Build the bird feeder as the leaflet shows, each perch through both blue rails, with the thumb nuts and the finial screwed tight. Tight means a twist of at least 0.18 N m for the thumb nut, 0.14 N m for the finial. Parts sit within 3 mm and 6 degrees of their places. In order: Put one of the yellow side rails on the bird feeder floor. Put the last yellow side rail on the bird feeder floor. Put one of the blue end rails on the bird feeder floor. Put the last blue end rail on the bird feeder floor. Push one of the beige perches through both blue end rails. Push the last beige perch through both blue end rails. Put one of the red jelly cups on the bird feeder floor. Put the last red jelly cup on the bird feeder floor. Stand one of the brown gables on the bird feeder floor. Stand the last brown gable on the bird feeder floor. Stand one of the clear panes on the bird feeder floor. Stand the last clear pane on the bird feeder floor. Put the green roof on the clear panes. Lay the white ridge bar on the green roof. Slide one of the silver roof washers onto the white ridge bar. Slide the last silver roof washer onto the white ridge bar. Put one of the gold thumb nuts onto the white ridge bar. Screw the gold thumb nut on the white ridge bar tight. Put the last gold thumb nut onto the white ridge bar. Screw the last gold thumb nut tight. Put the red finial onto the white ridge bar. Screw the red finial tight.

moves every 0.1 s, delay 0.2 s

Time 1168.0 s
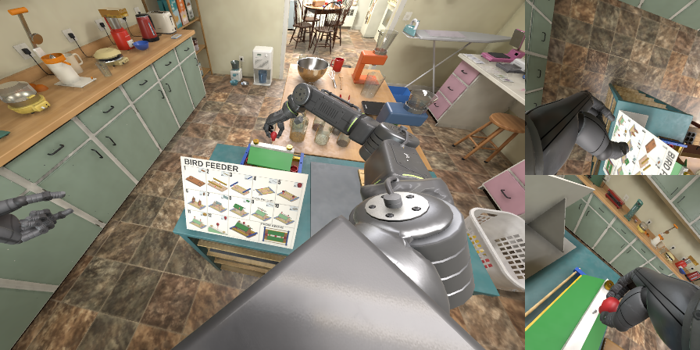C552 R511617392500600500402500522021t512522604i517555605m504557605r489551602l476552591e576573327 L394582292560540569532409525025t513487605i513434606m506463562r492466556l482467550e380536192 E465552

R499504500501493500500t501509498i500496499m500495498
R500502499501496500500
hold
R500500498500499500500
hold
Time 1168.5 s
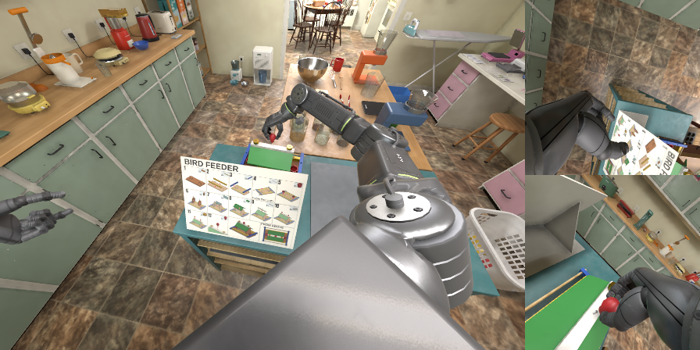C552 R510619392500600500400500510022t512522604i517556605m503557605r489551602l476552591e572575329 L394582292560540569532409525025t513487605i513434606m506463562r492466556l482467550e380536192 E465552

hold
R500499499
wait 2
R501501498
R501502498
R502503498
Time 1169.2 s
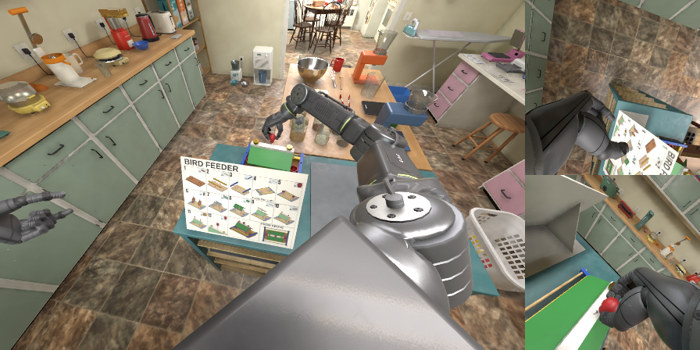C552 R510619392500600500400500509022t512522604i517556605m503557605r489551602l476552591e572575329 L394582292560540569532409525025t513487605i513434606m506463562r492466556l482467550e380536192 E465552

R501504498
R501504498
R500504498
R500503498
hold
